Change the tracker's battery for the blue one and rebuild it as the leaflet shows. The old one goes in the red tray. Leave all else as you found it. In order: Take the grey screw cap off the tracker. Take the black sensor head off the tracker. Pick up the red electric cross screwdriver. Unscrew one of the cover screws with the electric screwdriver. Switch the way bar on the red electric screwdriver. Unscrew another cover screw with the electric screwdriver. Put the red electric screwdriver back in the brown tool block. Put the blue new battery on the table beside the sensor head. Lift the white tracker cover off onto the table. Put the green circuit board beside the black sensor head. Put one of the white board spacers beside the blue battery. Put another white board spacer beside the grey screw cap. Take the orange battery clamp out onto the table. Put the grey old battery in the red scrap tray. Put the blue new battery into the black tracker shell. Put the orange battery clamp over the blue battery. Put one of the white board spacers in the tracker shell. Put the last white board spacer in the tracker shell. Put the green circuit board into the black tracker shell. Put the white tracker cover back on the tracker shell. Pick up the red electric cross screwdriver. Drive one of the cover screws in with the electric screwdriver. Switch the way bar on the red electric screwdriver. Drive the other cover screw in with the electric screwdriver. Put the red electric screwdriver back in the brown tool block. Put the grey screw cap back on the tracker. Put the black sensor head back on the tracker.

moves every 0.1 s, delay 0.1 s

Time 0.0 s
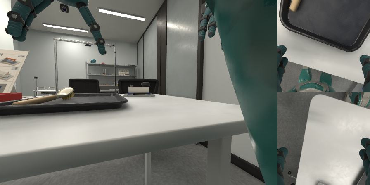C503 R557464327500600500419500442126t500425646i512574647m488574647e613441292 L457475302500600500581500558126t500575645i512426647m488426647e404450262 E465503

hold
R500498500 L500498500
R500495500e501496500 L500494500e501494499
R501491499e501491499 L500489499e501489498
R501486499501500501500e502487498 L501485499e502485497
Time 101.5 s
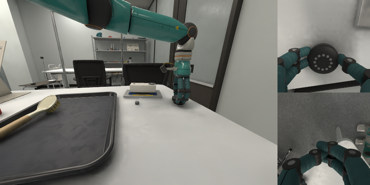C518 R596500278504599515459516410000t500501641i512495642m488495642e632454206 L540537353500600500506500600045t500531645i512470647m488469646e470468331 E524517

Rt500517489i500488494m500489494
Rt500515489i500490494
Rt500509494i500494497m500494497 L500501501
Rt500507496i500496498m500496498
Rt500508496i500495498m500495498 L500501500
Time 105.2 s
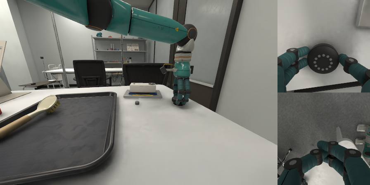C518 R596500278504599515459516410000t500502642i512497643m488497643e632454206 L540538354500600500506500600055t500536645i512464647m488463646e470468331 E524517

Rt500499500i500501501m500501501 Lt500509500
Rt500501499
Ri500500501m500500501
Ri500501501m500501501
Rt500499501i500503501m500503501
Rt500497502i500504502m500504502
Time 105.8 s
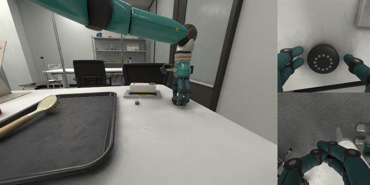C518 R596500278504599515459516410000t500502642i512497644m488497643e632454206 L540538354500600500506500600072t500545645i512456647m488456646e470468331 E524517

Rt500498502
Rt500498501i500503502m500503502
Rt500494503i500506503m500506503
Rt500492503i500507503m500507503
hold
Rt500493503 L500499500
Rt500498501i500503501m500503501 L500495500
Rt500499501i500502501m500502501 L500489500
Rt500499500 L500480500
Rt500499500i500501501m500502501 L499474501
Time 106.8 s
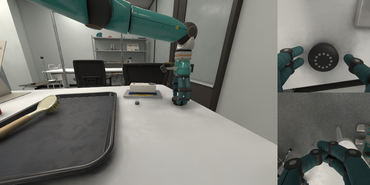C518 R596500278504599515459516410000t500502642i512497643m488497643e632454206 L540534354500600500506500600072t500545645i512456647m488456646e469466331 E524517

Ri500502501 L498470502501500500500
Rt500502499i500500501m500500501 L495470504t500501500i500499500m500499500
Rt500503499i500499500m500499500 L489473509
Rt500502499i500501500m500500501 L484477515t500502500i500498500m500498500
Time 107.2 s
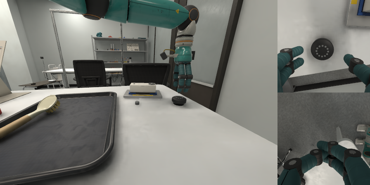C517 R597496275504599515459516410000t500502642i512496643m488496643e633451203 L539518352500600501505499600073t500545645i512456647m488456646e467456329 E524517

Rt500496502i500505502m500505502 L480481519t500502500i500498500
Rt500495503i500506503m500506503 L477482521t500503500i500497500m500497500
Rt500498501i500503501m500503501 L476483521
Rt500497501i500503501 L475485521t500503500i500497500m500497500
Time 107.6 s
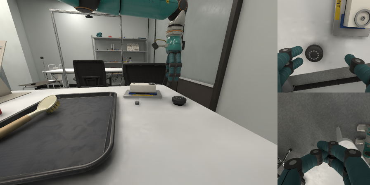C518 R596500278504599515459516410000t500502642i512497643m488497643e632454206 L530513363500600501506499600077t500548645i512454647m488453646e460456333 E524517

Rt500495502i500505502m500505502 L474488520
Rt500501499i500500501m500501500 L473491519t500503500i500497500m500497500
Rt500504498i500498499m500498499 L471494519t500502500
L470498520t500502500i500497500m500497500
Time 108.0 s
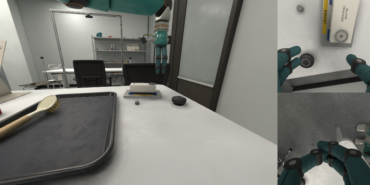C518 R596500278504599515459516410000t500502642i512497643m488496643e632454206 L518508372500600500506500600083t500551646i512451647m488451646e453454334 E524517

Rm500499500 L470499519
Rm500498500 L472499518t500503500i500497500m500497500
L475499515t500502500m500498500
Rt500502499i500500501m500500501 L481500511t500503500i500497500m500497500
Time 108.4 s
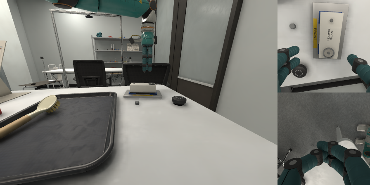C518 R596500278504599515459516410000t500503642i512496643m488496643e632454206 L506508380500600500506500600088t500553646i512448647m488448647e446454334 E524517

Rt500499500i500502501m500502501 L488500507i500498500m500498500
Rt500498501i500503502m500504502 L494500504
Rt500497502i500504502
Rt500501500i500501501m500502501
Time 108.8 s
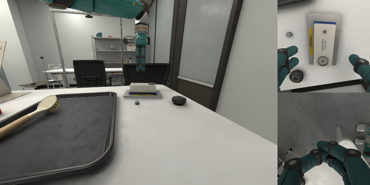C518 R596500278504599515458516410000t500502642i512496643m488496643e632454206 L501508383500600500506500600092t500555646i512446647m488446647e444454334 E524517

Rt500498501i500503502m500503502
Rt500495502i500505502m500505502
Rt500494503i500506503m500506503
Rt500496502i500504502m500504502
Rt500499500i500502501m500502501
Rt500498501i500503502m500503502
Rt500499500i500502501m500502501
Rt500501499i500501500m500501500
Rt500500501i500501501m500502501
Rt500504498i500498499m500499499
Rm500498499
Rt500497501i500503502m500503502
Rt500501500i500501501m500501501
Rt500502499i500500501m500500501
Rt500499500i500502501m500502501
Rt500494503i500506503m500506503
Ri500505503m500506503
Rt500499500i500502501m500502501
Rt500496502i500504502m500505502
Ri500505502
Rt500499500i500502501m500502501
Rt500500501m500501501
Rt500501499i500501500
Rt500501500
Rt500496502i500504502m500504502
Rt500501500i500501501m500501501
Rt500499500i500502501m500502501
Rt500496502i500503502m500504502
Ri500504502
Rt500499500i500502501m500502501
Rt500497501i500503502m500503502
Rt500498501
Rt500501499i500500501m500501500
Rt500499500i500502501m500502501
Rt500498501i500503501m500503501
Rt500501500i500501500m500501501
Rt500504498i500499499m500499499
Rt500503499i500499500m500499500
Rt500502499m500500501
Rt500502499m500499500
Rt500497501i500504502m500504502
Rt500495502i500505502m500505502
Rt500497501i500504502m500504502
Rt500501500i500501501m500501501
Rt500503499i500499500m500499500
Rt500502499m500500501
Rt500496502i500505502m500505502
Rt500494503i500506503m500506503
Rt500495502
Rt500497501i500503502m500504502
Rt500496502i500504502m500504502
Rt500498501i500502501m500503501
Rt500499501m500502501
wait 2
Rt500496502i500504502m500504502
Rt500495502m500505502
hold
Rt500497501i500503502m500503502
Rt500501500i500501501m500501501
Rt500501499i500500501m500500501
Rt500498501i500503501m500503501
Rt500494503i500506503m500506503
Rt500497502i500504502m500504502
Rt500499500i500502501m500502501
Rt500496502i500504502m500504502
hold
Rt500499500i500502501m500502501
Rt500499500m500503501 B499502500
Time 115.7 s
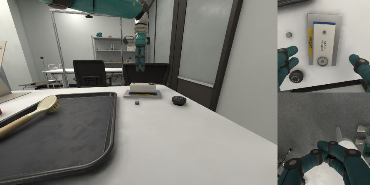C518 R596500278504599515459516410000t500502642i512497643m488497643e632454206 L501508383500600501506499600092t500555646i512446647m488446647e444454334 E524517

Rm500502501 B495507500
Rt500503499i500499500m500499500 B490513500
Rt500505498i500498499m500498499 B485519499
Rt500503499i500499500m500499500 B481525499
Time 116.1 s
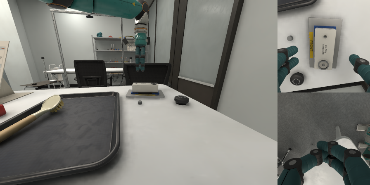C517 R594503272504599515458516410000t500503642i512496643m488496643e629457200 L499510377500600500506500600092t500555646i512446647m488446647e441457328 E524517

Rt500497501i500504502m500504502 B477530499
Rt500495502i500505502m500505502 B475532500
Rt500496502 B474534499
Rt500501500i500501501m500501501 B473535499
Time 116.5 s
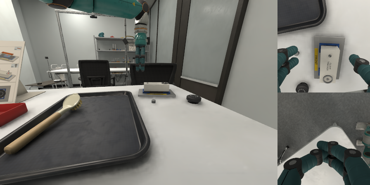C517 R594504274504599515458516410000t500502642i512497643m488497643e629458202 L498512379500600501506499600092t500555646i512446647m488446647e441459331 E524517

Rt500504498i500498500m500498500 B474534499
Rt500501499i500499500m500500501 B476531500
Rt500495502i500505502m500505502 B478528499
Rt500493503i500507503m500507503 B482524499
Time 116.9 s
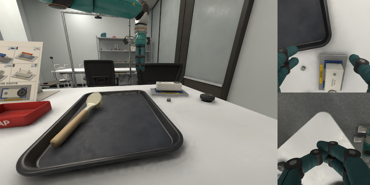C517 R594497275504599515459516410000t500502642i512496643m488496643e630451203 L499504380500600501506499600092t500555646i512446647m488446647e442451332 E524517

Rt500499501i500503502m500503502 B486518500
Rt500502499i500499500m500499500 B491512500
Rt500501500i500501501m500501501 B496505500
Rt500495502i500505502m500506502
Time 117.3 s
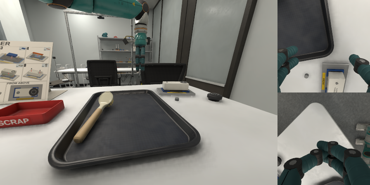C517 R597500275504599515458516411000t500502642i512496643m488496643e633454202 L503507380500600501507499600092t500555646i512446647m488446647e446455332 E524517

Rt500494503i500506503m500506503
Rt500495502i500505502m500505502
Rt500499500i500502501m500502501 L499500500
hold
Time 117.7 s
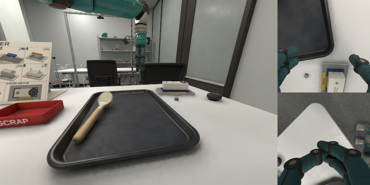C518 R601499274504599515458516411000t500502642i512497643m488497643e636454201 L507507380500600501507499600092t500555646i512446647m488446647e449454332 E524517

Rt500502499i500499500m500499500
Rt500503498i500499499
Rt500503499i500499500
Rt500502499i500501500m500501500
Ri500500501m500500501
Rt500501500i500501501m500501501
Rt500501499i500500501m500500501
Rt500495502i500505502m500505502
Rt500493503i500507503m500507503
Rt500497502i500504502m500504502
Rt500501500i500501501m500501501
hold
Rt500496502i500504502m500504502
Rt500493503i500507503m500507503
hold
Rt500495502i500505502m500505502
Rt500496502i500504502m500504502
Rt500498501i500502501m500503501
Rt500499500m500502501
Ri500502501
Rt500501499i500501500m500500501
Rt500503499i500499500m500499500
Rt500504498i500498499m500498499
Rt500502499i500500501m500501500
Rt500498501i500503502m500503502
Rt500499500i500502501m500502501
hold
Rt500498501i500503501m500503501
Rt500502499i500499500m500500501
Rt500505497i500498499m500498499
Rt500504499i500499500m500499500
Rt500501500i500501501m500501501
hold
Rt500492503i500507503m500507503
Ri500508503m500508503
Rt500494503i500506503m500506503
Rt500502499i500499500m500499500
Rt500504498i500498499m500498499
Rt500499500i500502501m500502501
Rt500498501i500503502m500503502
Rt500501500i500501501m500501501
Rt500501499
Rt500497502i500504502m500504502
Rt500495502i500505502m500505502
Rt500497502i500503502m500504502
Rt500497501i500504502
Rt500499500i500502501m500502501
Rt500497502i500503502m500504502
Rt500501500i500501501m500501501
hold
Rt500494503i500506503m500506503
Rt500492503i500507503m500508503
hold
Rt500494503i500506503m500506503
Rt500502499i500500499m500500501
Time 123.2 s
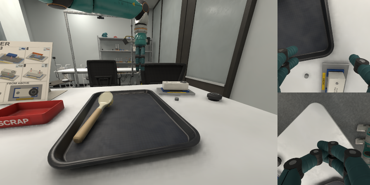C517 R599500272504599515459516410000t500503642i512497643m488496643e635455200 L503508377500600501505499600092t500555646i512446647m488446647e447455328 E524517

Rm500499500
Rt500498501i500503501m500502501
Rt500492503i500509504m500509503 L497498498500499500500
Rt500477505i500520505m500519504 L493494496500497500500
Rt500465505i500540504m500540504 L486488492500495500500
Rt500460504i500538504 L480483487500493500500
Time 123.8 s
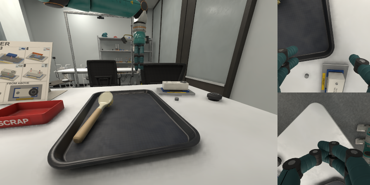C517 R599501272504599515459516410000t500498641i512503643m488502643e635455200 L500505375500600501501499600092t500555646i512446647m488446647e442453328 E524517

Rt500464505i500533504m500534504 L474479483500491500500
Rt500482500i500517500m500517500 L471478482499490500500
Rm500509499 L470478481499489500500
L469478481499489500500
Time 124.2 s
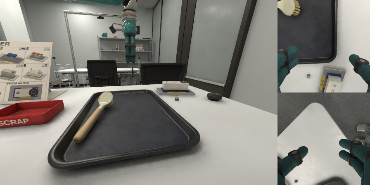C517 R598500275504599515458516411061t500460646i512539647m488539647e633454202 L488496371500600501488499599092t500555646i512446647m488446647e427448329 E524517

L469479481499489500500
Rm500501500 L470480481499489500500
L469481480499488500500
L468483479499488500500
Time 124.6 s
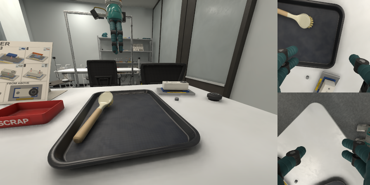C517 R599501272504599515459516410065t500459646i512540647m488541646e635455200 L475487359501600500470500595092t500555646i512446647m488446647e414445318 E524517

L467486476499488501500
L467490475500488501500
L467492473500488500500
L467494472499487500500
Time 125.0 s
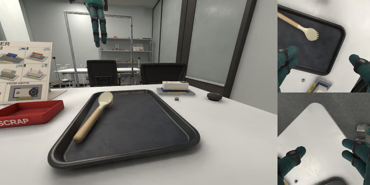C517 R599501272504599515459516410065t500459646i512541647m488541647e635455200 L461482348500600501453499588092t500555646i512446647m488446647e400443309 E524517

L467495472499487500500
L467495472499487500500
L467495472499487500500
L467495472499487500500
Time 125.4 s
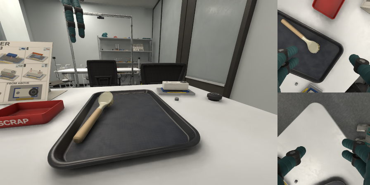C517 R599501272504599515459516410065t500459646i512541647m488541647e635455200 L446480336500600500436500577092t500555646i512446647m488446647e387443295 E524517

L467495473499488500500
L466496472499488500500
L468495473500487500500e480507465
L471494474500488501500
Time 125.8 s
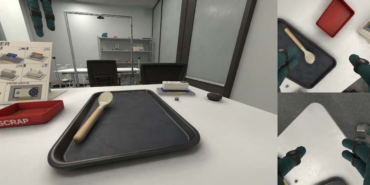C517 R599500272504599515459516410065t500459646i512541647m488541647e635455200 L432478324501600501423500563092t500555646i512446647m488446647e377444279 E524517

L474495477499490501500
L479497482499491500500e491500472
L485498488500494500500
L490498492499497500500e498496484
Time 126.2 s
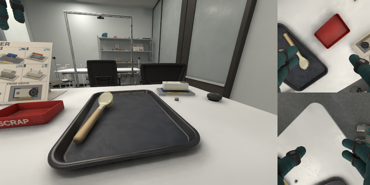C517 R597500275504599515458516411065t500459646i512541647m488541647e633454202 L421476320500600501416500554092t500555646i512446647m488446647e371446272 E524517

L495499496499498500500
hold
hold
hold
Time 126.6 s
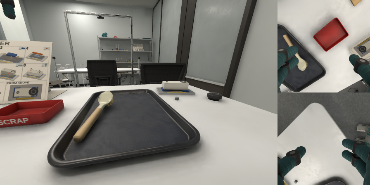C517 R599500272504599515459516410065t500459646i512541647m488541647e635455201 L421476314500600500414500551092t500555646i512446647m488446647e372444265 E524517

hold
B500501505
B500502518
B501503533
B501505548
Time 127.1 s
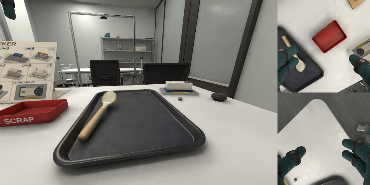C517 R597500276503599516461516409065t500459646i512541647m488541647e635455205 L418476312500600500413500549092t500555646i512446647m488446647e370444262 E524517

B501507559
B501508567
B501508569
B501508569
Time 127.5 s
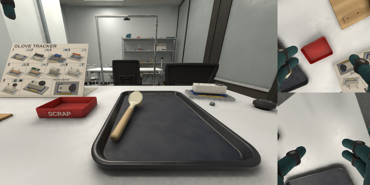C517 R592498280503599515464515408065t500459646i512541647m488541647e632453211 L412474313500600500411500546092t500555646i512446647m488446647e366443260 E524517

B501507566
B501507559
B501505547
B500504532
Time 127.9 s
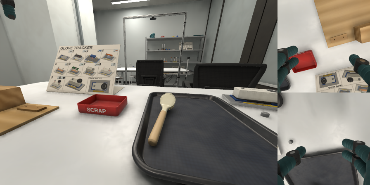C517 R594499279504599515462515409065t500459646i512541647m488541647e632453209 L415475316500600500413501548092t500555646i512446647m488446647e368443264 E524517

B500502516
hold
hold
hold
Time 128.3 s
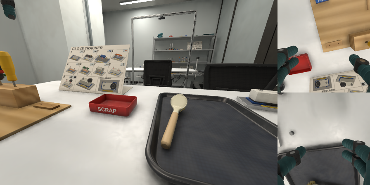C517 R597501273504599515458516411065t500459646i512541647m488541647e633455201 L420476316500600500414500552092t500555646i512446647m488446647e370445267 E524517

hold
hold
E508495
E526485
E541477
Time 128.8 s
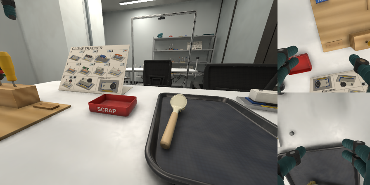C517 R597501273504599515458516411065t500459646i512541647m488541647e633455201 L419476316500600500414500552092t500555646i512446647m488446647e370445267 E525517

E542477
hold
hold
hold
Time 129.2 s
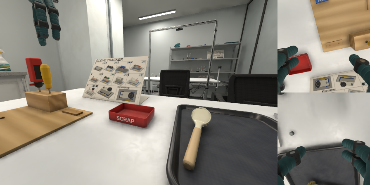C512 R605503258506599515446516418065t500459646i512541647m488541647e630458182 L436479327500600500423500564092t500555646i512446647m488446647e380447286 E534512

hold
hold
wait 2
L495500501
L490500503500499500500t500499500i500501500m500501500
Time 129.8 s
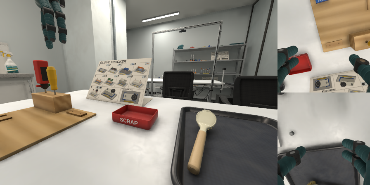C511 R606502258507599514443516419065t500459646i512541647m488541647e628456181 L439477332500600500425500566092t500555646i512446647m488446647e381446292 E534512

L482500505500497500500
L476499507500496500500t500498500i500500499
L470499509500496500500t500499500i500501500
L468499510500496500500
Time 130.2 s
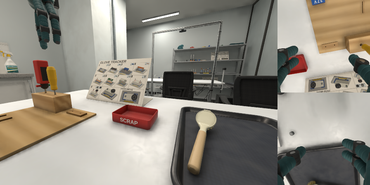C511 R606502258507599514443516419065t500459646i512541647m488541647e628456181 L430477334500600499422501563090t500554646i512447646m488446647e379446286 E534512

L466499510500495500500m500501500
L466499510500495501500i500501500e498492483
L467499510501495501500t500496500i500504500m500504500
L467499509501496501500t500499500i500501500m500501500
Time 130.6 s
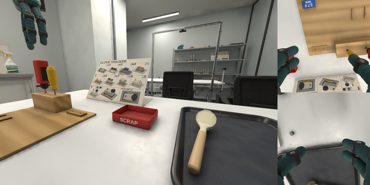C511 R606502258507599514443516419065t500459646i512541647m488541647e628456181 L416477339500600499418501557089t500554646i512447647m488447647e378444279 E534512

L467499509500496500500
L466499509500495500500
L467499510500495501500
L467498510501495501500i500501500m500501500
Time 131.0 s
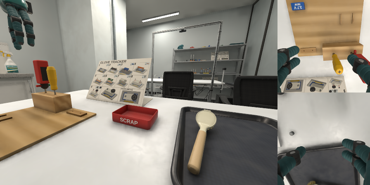C511 R606502258507599514443516419065t500459646i512541647m488541647e628456181 L401476343501600499414501552087t500552646i512449647m488448647e378443277 E534512

L468499510501496500500
L469499509500496500500i500501500e502493500
L474500507500496501500t500499500
L480501505500497501500
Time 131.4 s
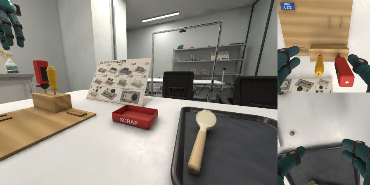C511 R606501258507599514443516419065t500459646i512541647m488541647e628456181 L387476347501600499411501546086t500553646i512449647m488449647e379441277 E534512

L487501504
L492500503500499501500
L496500502
hold
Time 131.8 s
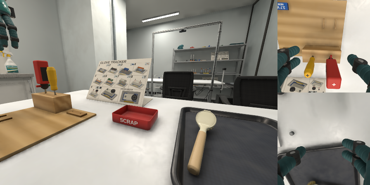C511 R606502258507599514443516419065t500459646i512541647m488541647e628456181 L382476348500600499410500544086t500552646i512449647m488449647e379441278 E534512

hold
hold
L501500501501502500500t500498500i500502500m500502500
L501500503501504500500t500494500i500505500m500505500
L501500504500508500500t500498500i500502500m500502500
